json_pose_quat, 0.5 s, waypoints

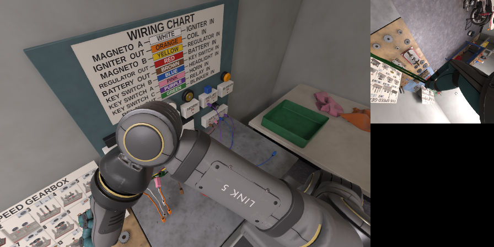R 312 496 507, 68 55 -48, -73 42 -54, 0, tips 13 35 105, 14 42 105, 5 38 53. Base. Camera 125 401 800, 60 -40 -69, -62 -78 -8
{"arm": {"position": [0.312, 0.496, 0.507], "rotation": [0.509, -0.536, 0.673, 0.004], "gripper": 0.000, "thumb": [0.013, 0.035, 0.105], "index": [0.014, 0.042, 0.105], "middle": [0.005, 0.038, 0.053]}, "base": [0.000, 0.000, 0.000]}

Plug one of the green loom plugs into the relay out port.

{"arm": {"position": [0.322, 0.462, 0.482], "rotation": [0.482, -0.524, 0.702, -0.037], "thumb": [0.017, 0.066, 0.089], "index": [0.020, 0.012, 0.088]}}
